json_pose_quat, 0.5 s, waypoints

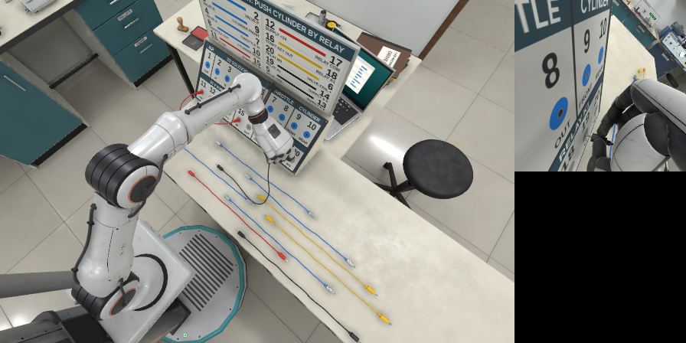R 693 -63 73, -10 0 -99, -3 -100 0, 0, tips 25 53 154, 26 80 157, 9 64 89, -15 61 79, -32 59 72. Base. Camera 382 -278 892, 24 26 -93, 64 -76 -5
{"arm": {"position": [0.693, -0.063, 0.073], "rotation": [0.001, 0.999, -0.014, -0.052], "gripper": 0.000, "thumb": [0.025, 0.053, 0.154], "index": [0.026, 0.080, 0.157], "middle": [0.009, 0.064, 0.089], "ring": [-0.015, 0.061, 0.079], "little": [-0.032, 0.059, 0.072]}, "base": [0.000, 0.000, 0.000]}

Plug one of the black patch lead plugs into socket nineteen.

{"arm": {"position": [0.698, -0.063, 0.073], "gripper": 0.001, "thumb": [0.028, 0.072, 0.144], "index": [0.029, 0.062, 0.147], "ring": [-0.014, 0.062, 0.080], "little": [-0.031, 0.060, 0.071]}}
